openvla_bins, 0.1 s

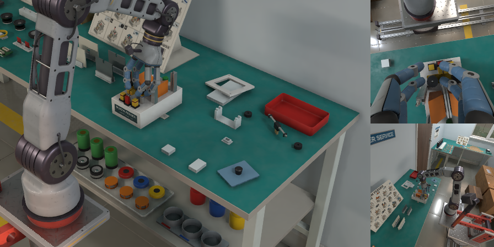R -144 -107 1786, -30 89 35, -66 -46 59, 30, tips 18 -23 147, 18 22 146, -18 23 147, -18 -23 147. Base. Camera 1100, 2 -80 -59

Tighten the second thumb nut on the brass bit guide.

128 128 128 128 128 128 37 128 129 128 128 128 128 128 128 128 128 131 128 128 128 128
